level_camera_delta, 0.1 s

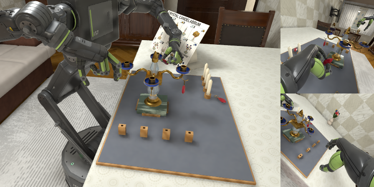R -109 311 557, 17 98 3, 97 -18 15, 70, tips 15 4 124, 24 89 125, 6 89 125, -10 40 66, -21 39 60. L 129 472 1007, -61 56 -55, -54 21 81, 8, tips 17 -30 106, 18 -62 108, 6 -44 68, -10 -41 60, -21 -40 55. Base. Camera 616, 1 54 84, 100 -1 0

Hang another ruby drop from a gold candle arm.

R500500500500500500499t500500500r500500499l500500500 L487502490497498506497t500499499i500503499m500500500r500500500l500500500 B500500500
